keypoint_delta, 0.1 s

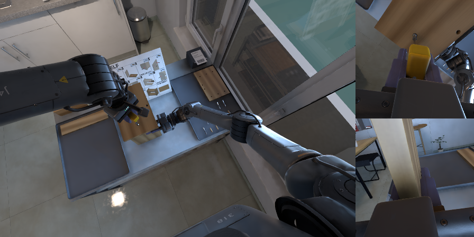R -160 769 204, -92 -1 -40, -40 1 92, 20. L -178 541 198, -1 100 0, 58 0 81, 26. Base. Camera 965, 0 94 33, 100 0 0

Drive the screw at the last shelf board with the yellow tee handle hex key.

R499499501492502518509502480 L499501498487501479517501521 B500500500
